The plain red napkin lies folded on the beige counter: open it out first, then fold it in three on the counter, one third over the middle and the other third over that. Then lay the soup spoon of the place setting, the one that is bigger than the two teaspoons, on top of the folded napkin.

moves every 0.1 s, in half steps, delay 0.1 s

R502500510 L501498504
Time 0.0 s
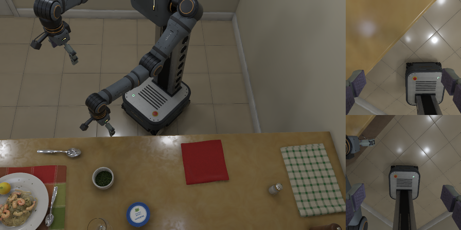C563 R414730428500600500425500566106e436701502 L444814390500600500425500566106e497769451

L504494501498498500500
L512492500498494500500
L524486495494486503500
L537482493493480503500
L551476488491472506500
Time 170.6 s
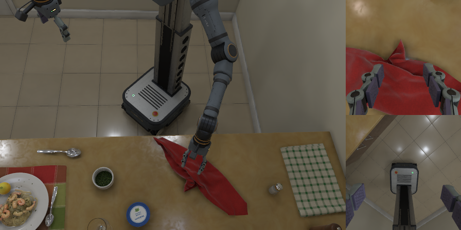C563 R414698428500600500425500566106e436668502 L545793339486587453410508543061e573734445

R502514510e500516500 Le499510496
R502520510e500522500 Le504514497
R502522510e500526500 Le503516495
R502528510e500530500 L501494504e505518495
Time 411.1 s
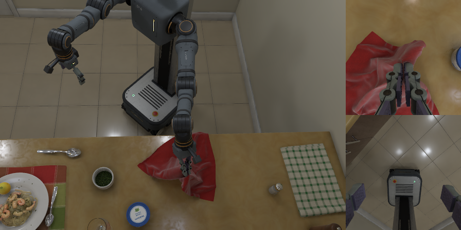C563 R414766428500600500425500566106e436736502 L536775329516587453413490451002e537770424

hold
hold
hold
hold
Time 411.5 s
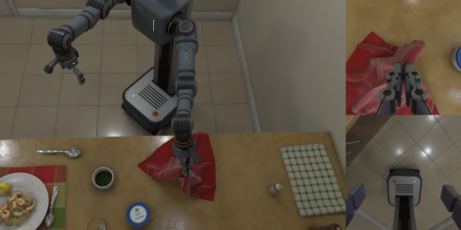C563 R414766428500600500425500566106e436736502 L536775329516587453413490451002e537770424

hold
hold
hold
hold
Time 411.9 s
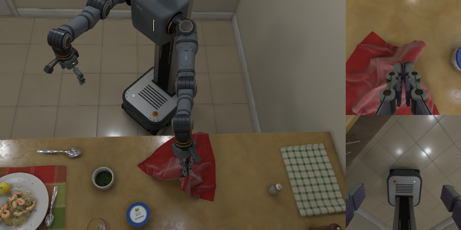C563 R414766428500600500425500566106e436736502 L536775329516587453413490451002e537770424

hold
hold
hold
hold
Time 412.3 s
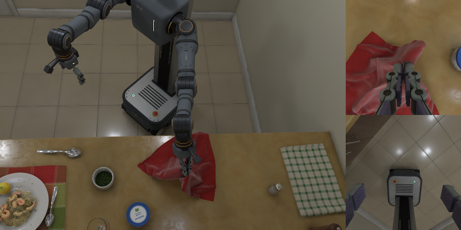C563 R414766428500600500425500566106e436736502 L536775329516587453413490451002e537770424

hold
hold
hold
hold
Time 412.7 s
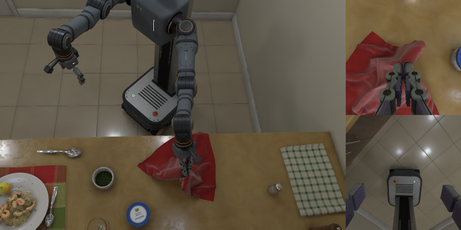C563 R414766428500600500425500566106e436736502 L536775329516587453413490451002e537770424

hold
hold
hold
hold
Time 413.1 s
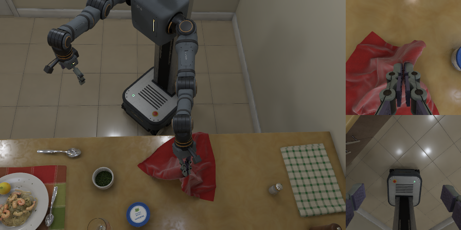C563 R414766428500600500425500566106e436736502 L536775329516587453413490451002e537770424

hold
hold
hold
hold
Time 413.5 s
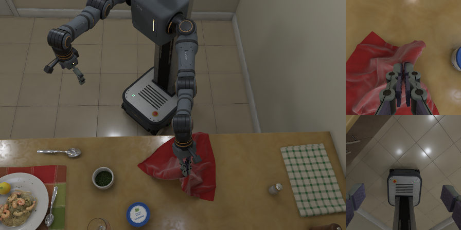C563 R414766428500600500425500566106e436736502 L536775329516587453413490451002e537770424

hold
hold
hold
hold
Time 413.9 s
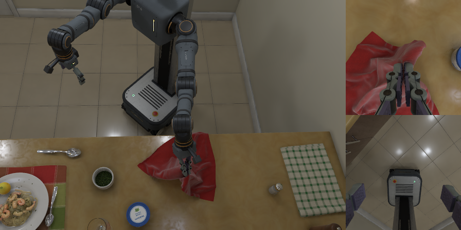C563 R414766428500600500425500566106e436736502 L536775329516587453413490451002e537770424

hold
hold
hold
hold
